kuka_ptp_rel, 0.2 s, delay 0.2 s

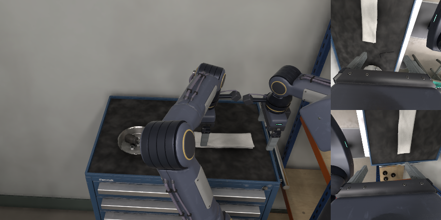R joints -41 23 5 89 -22 78 -43, 393 15 185, 14 1 -99, 99 7 14, 110. L joints -1 2 15 100 -23 77 -67, 397 220 186, 14 1 -99, -99 -6 -14, 110. Torso joints 529. Camera -370 301 891, 77 4 -64, 6 -100 1

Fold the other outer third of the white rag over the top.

END
